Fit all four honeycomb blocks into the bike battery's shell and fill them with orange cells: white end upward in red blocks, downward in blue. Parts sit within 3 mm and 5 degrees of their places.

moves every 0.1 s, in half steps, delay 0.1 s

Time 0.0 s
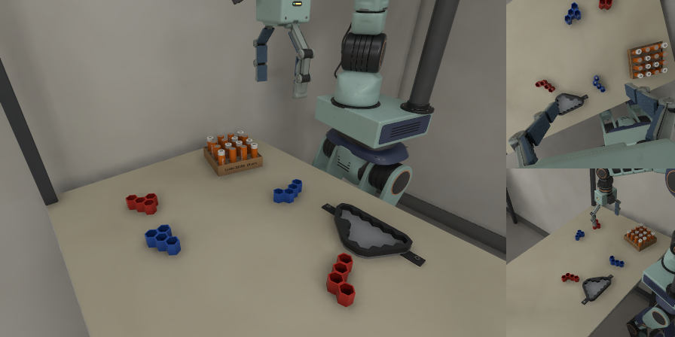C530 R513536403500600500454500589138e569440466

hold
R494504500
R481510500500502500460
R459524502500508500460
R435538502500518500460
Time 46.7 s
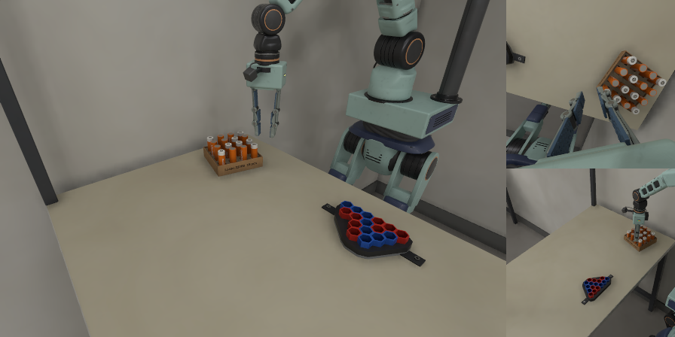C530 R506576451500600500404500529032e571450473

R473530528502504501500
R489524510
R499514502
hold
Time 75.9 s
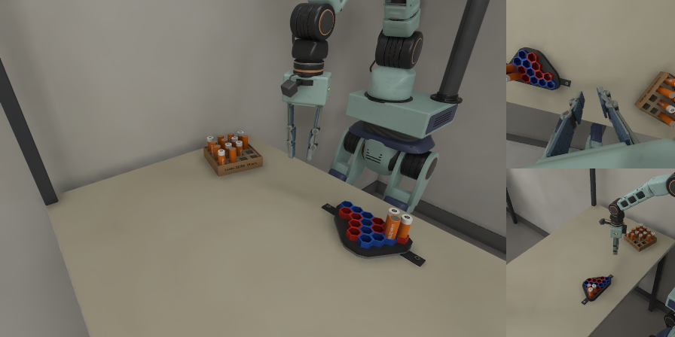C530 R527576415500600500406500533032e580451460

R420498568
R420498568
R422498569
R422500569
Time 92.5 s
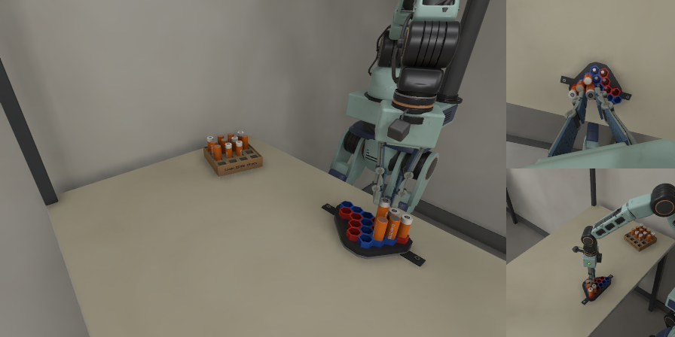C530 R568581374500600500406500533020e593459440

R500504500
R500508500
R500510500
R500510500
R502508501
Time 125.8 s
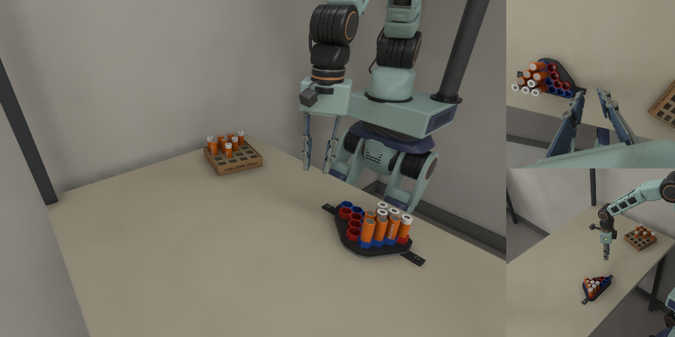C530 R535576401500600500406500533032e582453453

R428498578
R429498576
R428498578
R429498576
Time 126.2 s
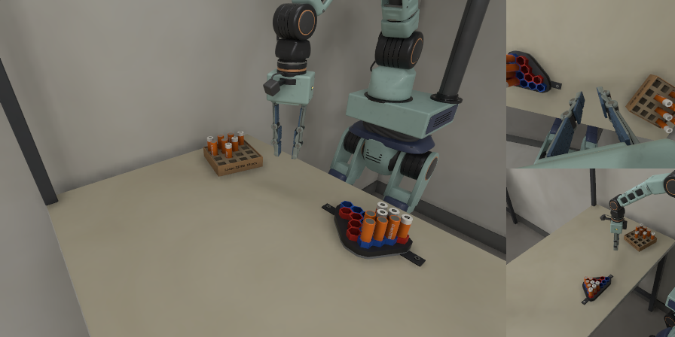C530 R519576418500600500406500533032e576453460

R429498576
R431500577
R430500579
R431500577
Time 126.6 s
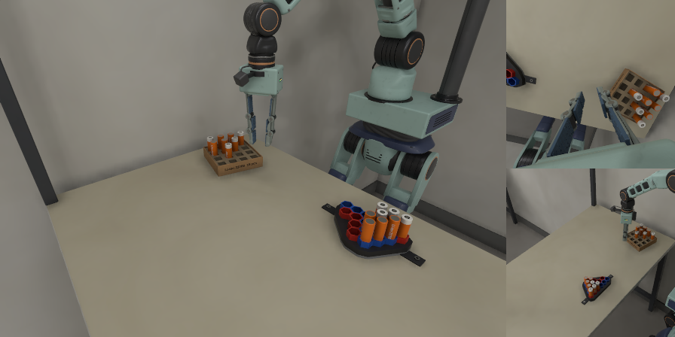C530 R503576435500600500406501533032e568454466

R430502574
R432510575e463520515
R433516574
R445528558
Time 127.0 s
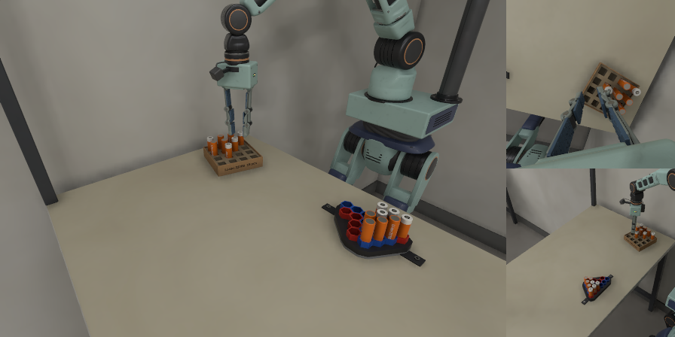C530 R488577452501600500406501533032e560458470

R461536544
R481534523
R493524507
R500510500
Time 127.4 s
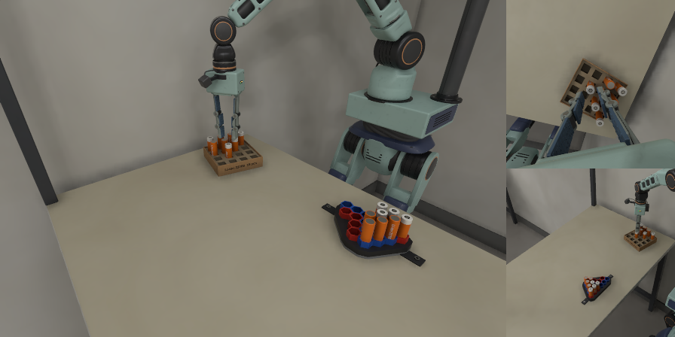C530 R480584460501600500406501533032e551464473

hold
R500500500
hold
hold
R500514500
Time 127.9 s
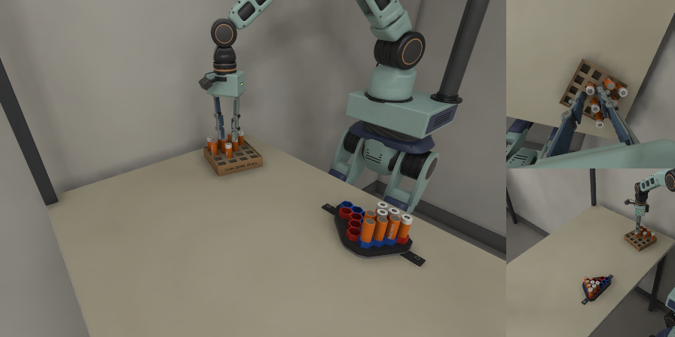C530 R480585460500600500406500533032e551464473

R500526500
R500526500
R500518500
R500510500
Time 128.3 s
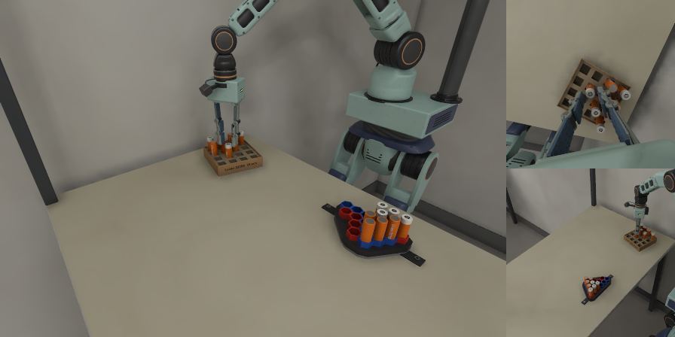C530 R480589460500600500406500533032e549466472

hold
R500502500
R500500500500500500479
hold
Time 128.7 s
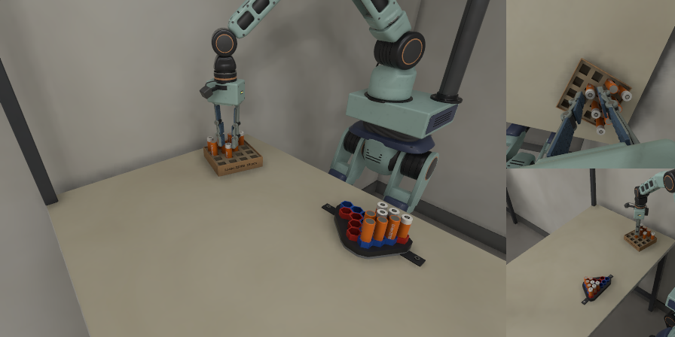C530 R480590460500600500406500533032e549466472

hold
hold
hold
hold
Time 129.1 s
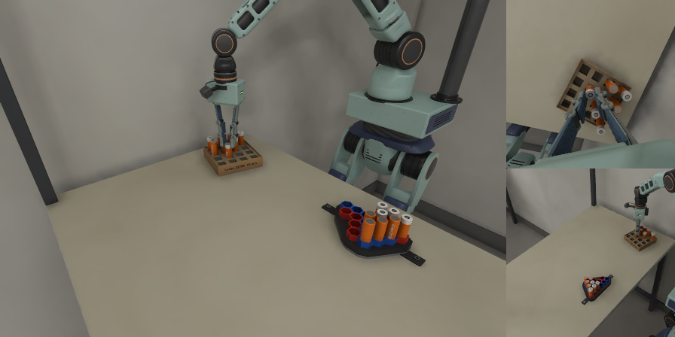C530 R480590460500600500406500533020e549466472

hold
hold
R501486498
R501470498
R501454498
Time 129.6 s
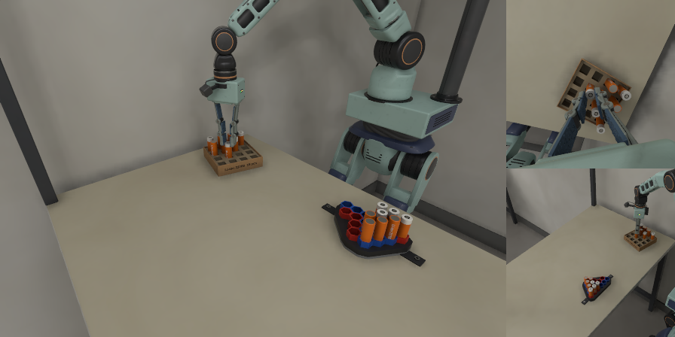C530 R480588460500600500406500533020e549466472

R504446493
R523456470
R544472448
R558488430
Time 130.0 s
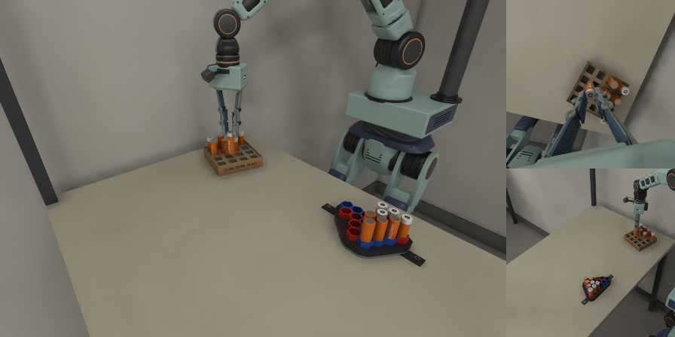C530 R484578455500600500406500533020e555461473

R566496421
R570500418
R570500418
R571502417
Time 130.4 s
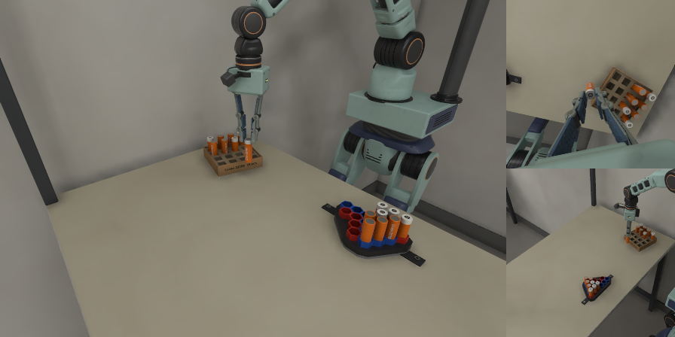C530 R499577438500600500406500533020e564456467

R569500416
R567500419
R570500418
R569500416
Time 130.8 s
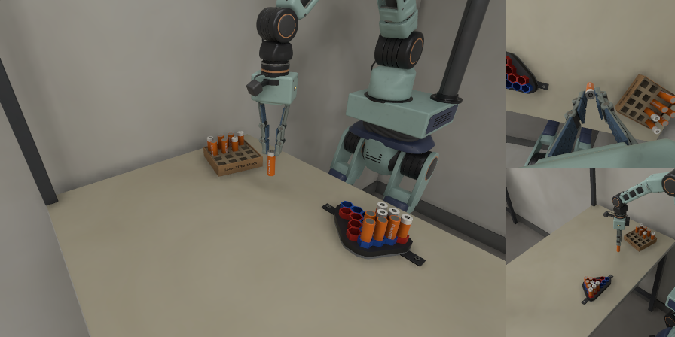C530 R514578420500600500406500533020e571455461

R569500416
R569500416
R569500416
R571502417e533508462
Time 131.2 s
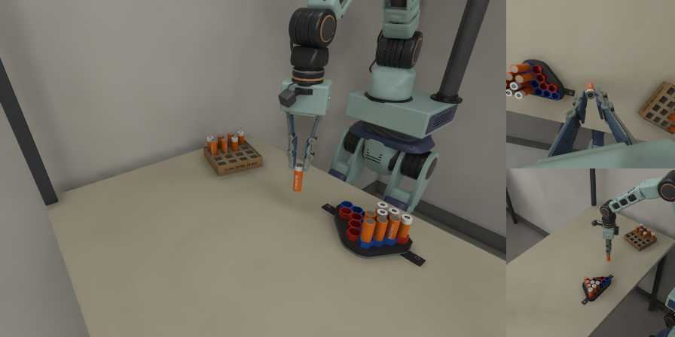C530 R530577401500600500406500533020e577455454

R568502420
R570502418
R566506421497500501500
R558512430
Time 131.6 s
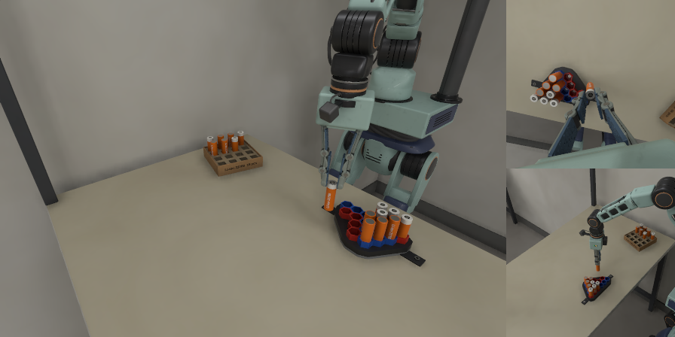C530 R545578384500600501406500533020e584458445

R546516444
R531512461
R519508477
hold
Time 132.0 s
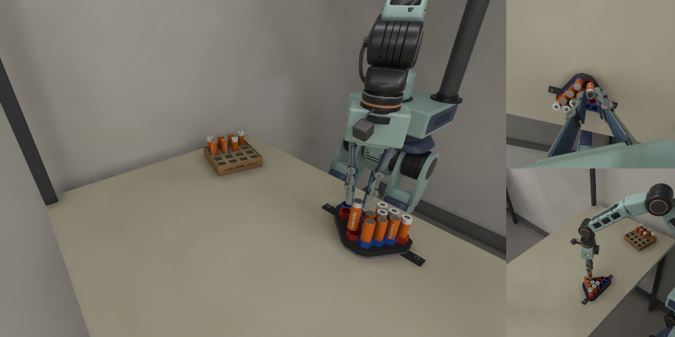C530 R554581373499600500406499533020e587461438

R502500497
hold
R500500500
hold
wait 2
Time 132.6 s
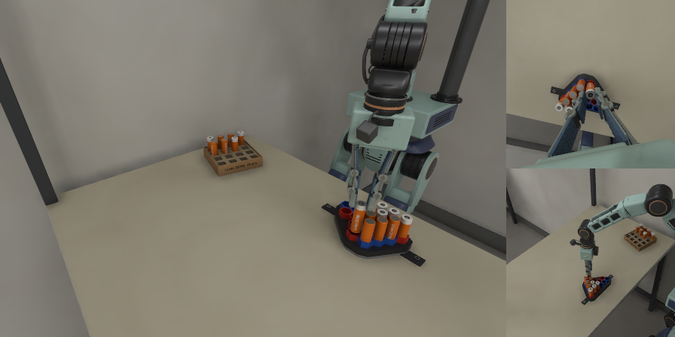C530 R555581372500600499406500533020e587462437

R499502502
R498506503
R499508502
R500510500
R500510500
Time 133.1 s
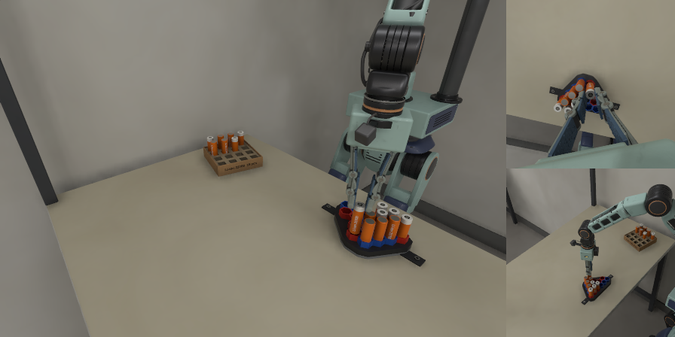C530 R555583372500600499406500533020e587462437

R500510500
R500510500
R500510500
R500510500
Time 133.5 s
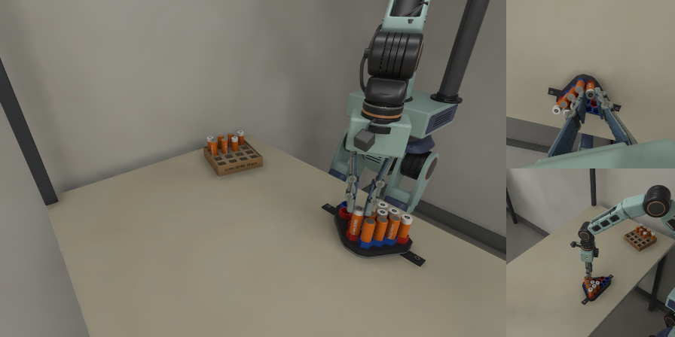C530 R555585372500600500406500533020e587463436

R500508500
hold
R500502500
hold
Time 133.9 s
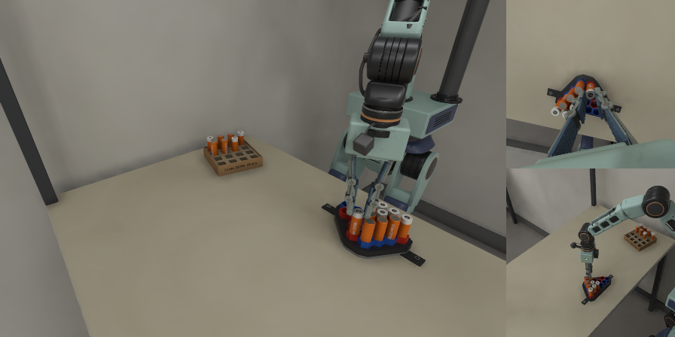C530 R555587372500600499406500533020e586464436

hold
R500500500503500499512
hold
R500500500
hold
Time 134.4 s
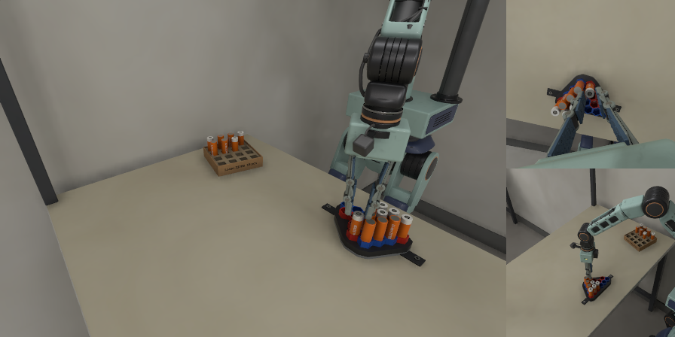C530 R554587372500600501406500533031e586464435

hold
hold
hold
R499486502
R493470507
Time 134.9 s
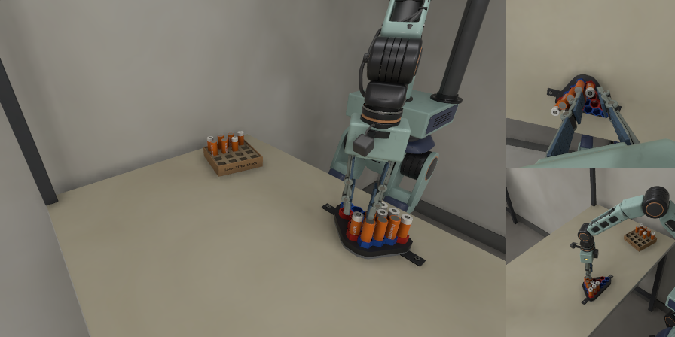C530 R555587372500600501406500533032e586464435

R477458530
R458458552
R444468571
R435482582
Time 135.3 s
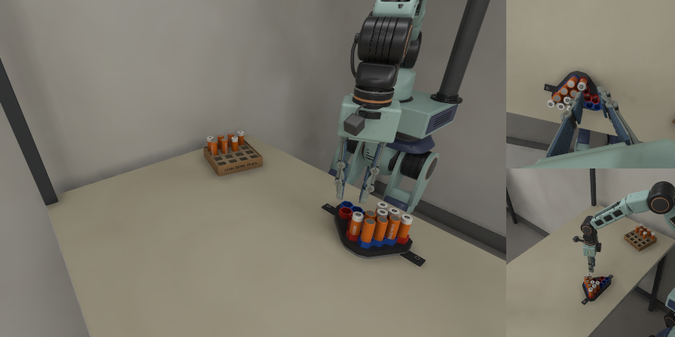C530 R550579378500600500406500533032e586459441

R432492583
R431496584
R432498583
R433498585
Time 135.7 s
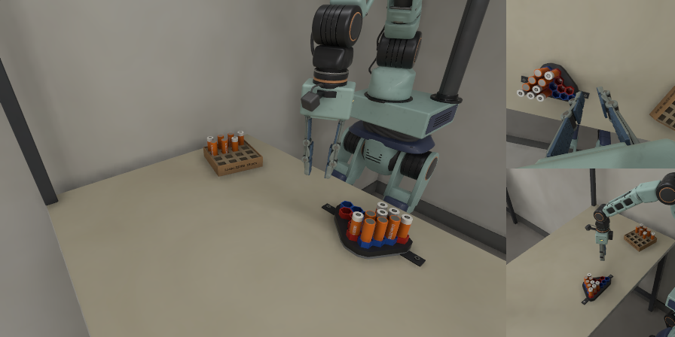C530 R535576396500600500406500533032e581455451

R433498585
R434498584
R431500584
R431500584
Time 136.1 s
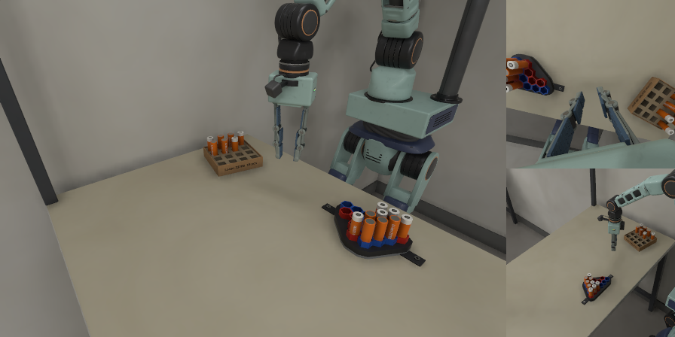C530 R520576415500600500406500533032e575453459

R431498584
R434498584
R434498584
R433500585
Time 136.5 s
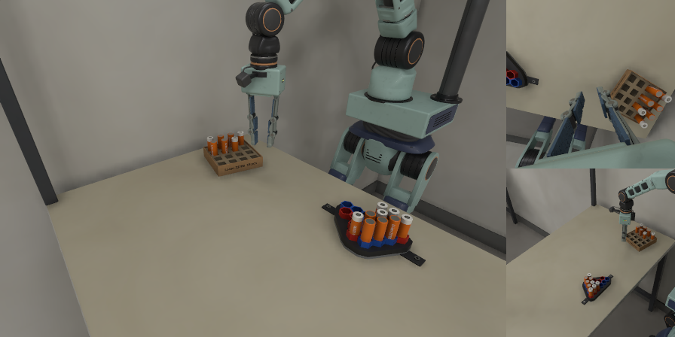C530 R504575433500600500406500533032e568454466

R431500584502500501500
R431502584e462518519
R431508584e460522520
R437516579
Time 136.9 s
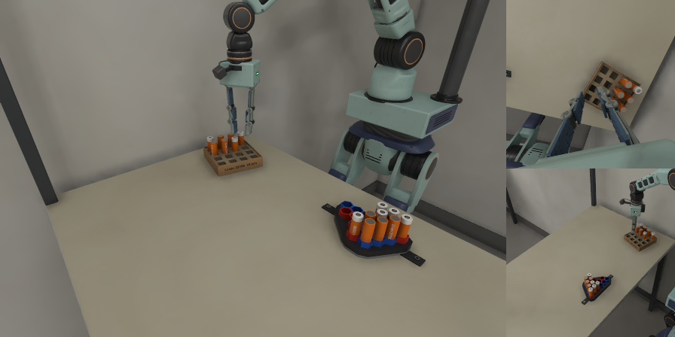C530 R489575452500600501406500533032e560457471

R450526565
R460534548
R477534526
R492526509
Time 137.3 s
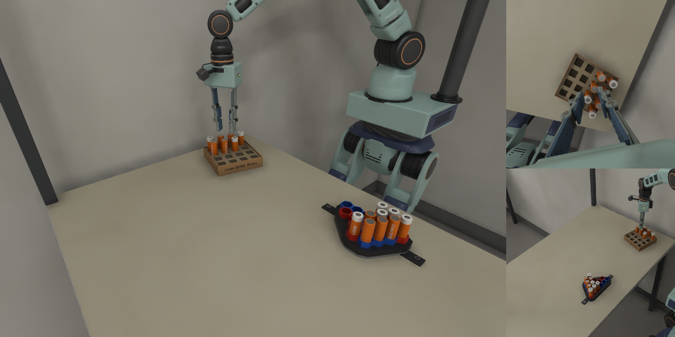C530 R477581467501600500406500533032e550464476

R500514500
hold
hold
hold
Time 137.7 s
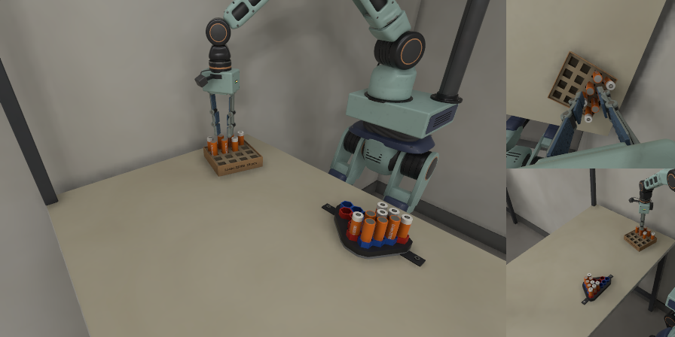C530 R476585468500600501406500533032e549465476

hold
R500512500
R500524500
R501528498
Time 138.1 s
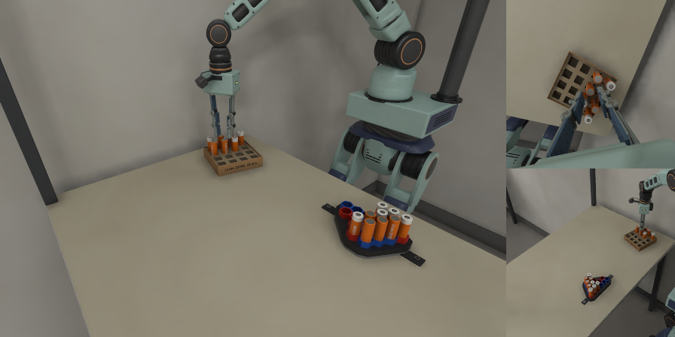C530 R476586468500600501406500533032e548466476

R500520500
R500510500
R500504500
hold
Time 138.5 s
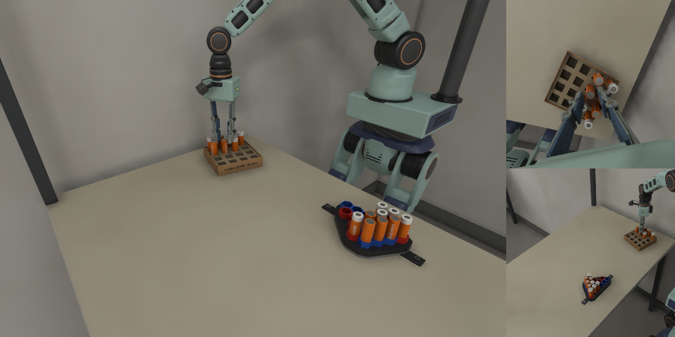C530 R476590468500600501406500533032e547468475

R500500500500500500479
hold
hold
hold
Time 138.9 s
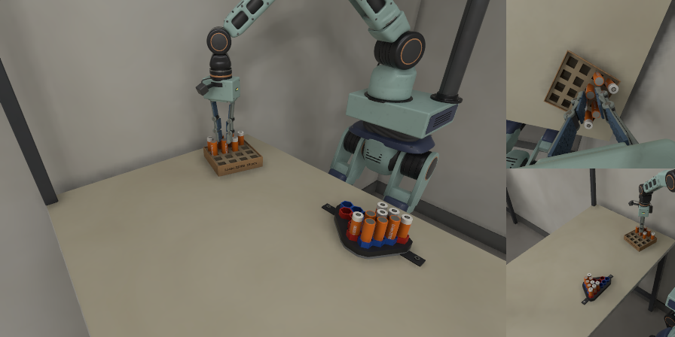C530 R476590468500600501406500533021e547468475

hold
hold
hold
hold
R500486500
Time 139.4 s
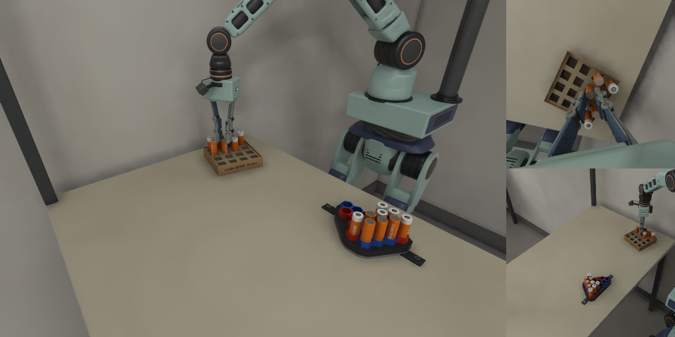C530 R476590468500600501406500533020e547468475

R500470500
R501454498
R506446494
R525456475
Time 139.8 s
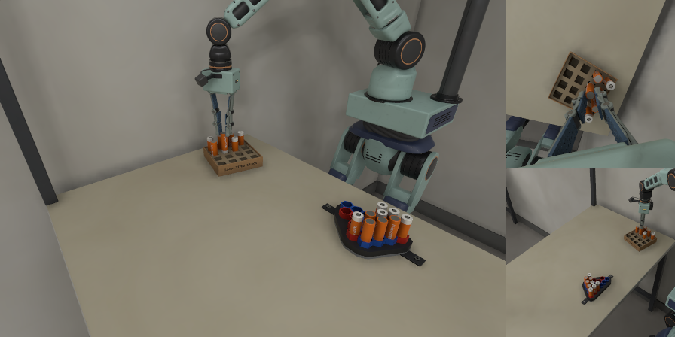C530 R476582467500600501406500533020e549465476

R545472455
R560486438
R569494427
R574500423
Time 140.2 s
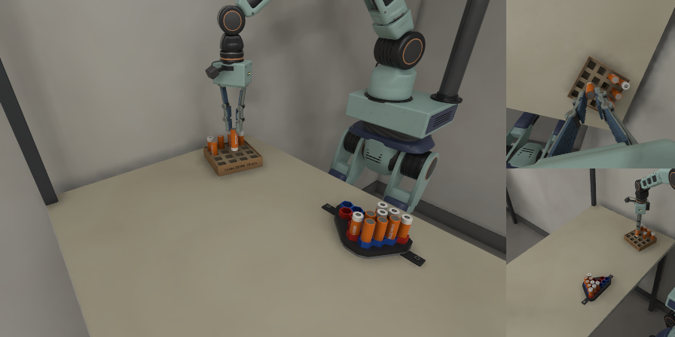C530 R487577457499600501406499533020e557459473

R575500422
R574500423
R574500423
R574500423
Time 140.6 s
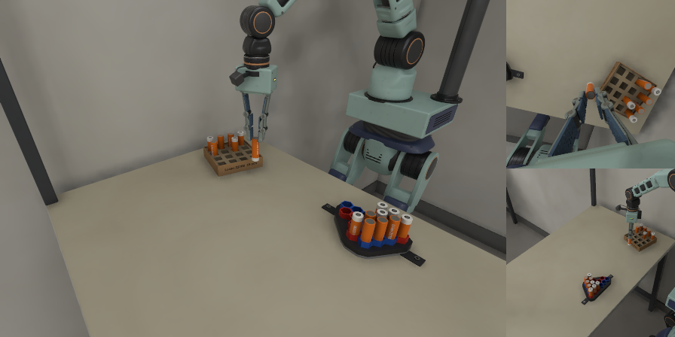C530 R504577440499600501406499533020e567454468

R575500424
R573500425
R574500423
R574500423e534498472
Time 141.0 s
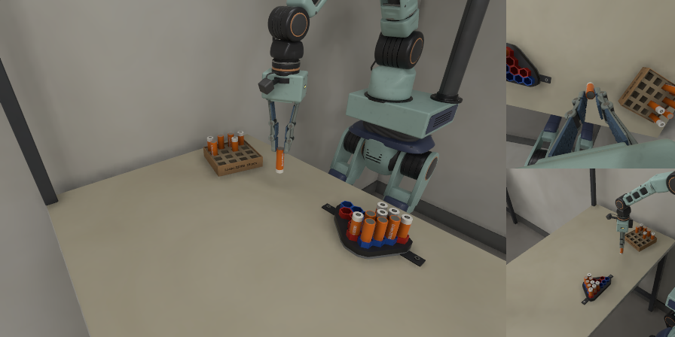C530 R520577423500600501406499533020e575452463

R573500425e534500472
R574500423
R574500423
R573500425
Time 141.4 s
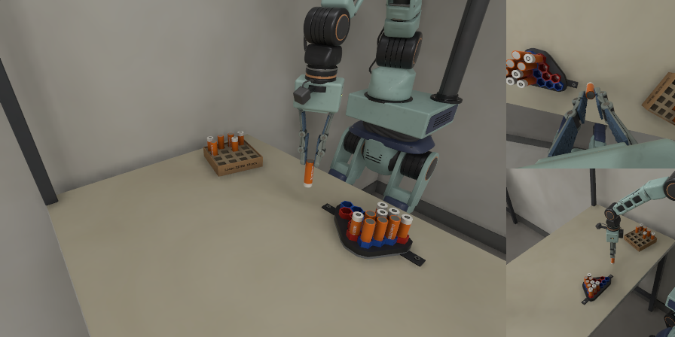C530 R537577406500600501406499533020e582452457

R574502423
R574504423
R571508427
R562512437498500499500
